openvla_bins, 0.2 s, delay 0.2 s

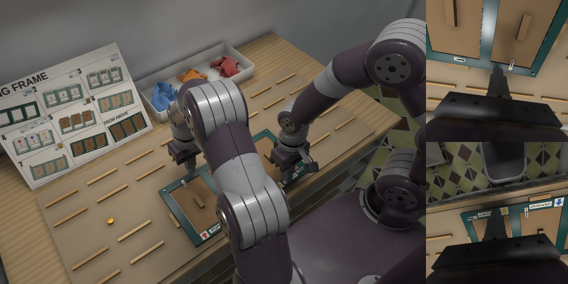R 207 95 928, 7 69 72, -82 46 -35, 0. L -66 73 954, 2 64 77, -82 46 -36, 0. Base. Camera 849, -2 -63 -78

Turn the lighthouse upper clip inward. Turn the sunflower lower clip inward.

148 120 134 128 128 128 0 142 117 137 128 128 128 0 128 128 128
